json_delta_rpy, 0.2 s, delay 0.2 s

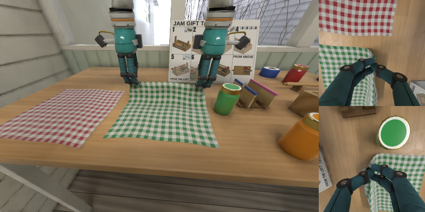R 534 -100 81, 9 0 -100, -100 0 -9, 0, tips 0 -3 142, 12 7 145, -12 2 144. L 535 127 82, 9 1 -100, 100 0 9, 0, tips 0 6 144, 12 -3 146, -12 -3 145. Base. Head 5 35. Camera 196 8 219, 82 7 -57, 9 -100 0

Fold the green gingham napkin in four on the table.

{"right": {"position": {"x": -17.9, "y": 0.0, "z": 5.5}, "rotation": {"roll": -0.1, "pitch": -2.6, "yaw": 0.0}}, "left": {"position": {"x": -18.6, "y": 0.6, "z": 4.4}, "rotation": {"roll": 0.2, "pitch": -1.8, "yaw": 0.0}}}
